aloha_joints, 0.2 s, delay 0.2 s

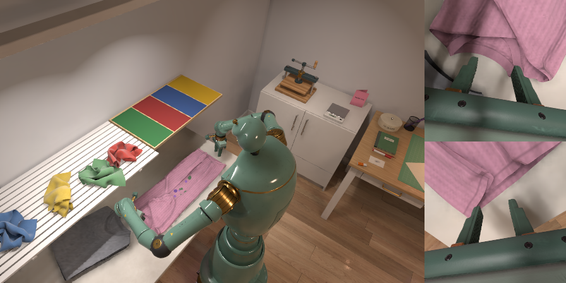R joints 64 58 -80 105 100 -89 12, 420 -279 852, -4 10 -99, 87 -48 -8, 42. L joints 35 60 -36 86 112 -91 -41, 460 387 860, 7 -36 -93, -98 -21 1, 54. Torso joints 351. Base. Camera -282 897 2302, 38 -60 -70, -80 -60 8
[0.609, 1.053, -0.633, 1.504, 1.948, -1.583, -0.716, 0.49, 1.114, 1.011, -1.402, 1.840, 1.752, -1.547, 0.215, 0.38, 0.351, 0.000, 0.000, 0.000]

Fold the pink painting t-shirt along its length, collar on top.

[0.722, 0.905, -0.739, 1.526, 1.793, -1.631, -0.489, 0.42, 1.146, 0.948, -1.466, 1.814, 1.685, -1.539, 0.408, 0.41, 0.350, 0.000, 0.000, 0.000]
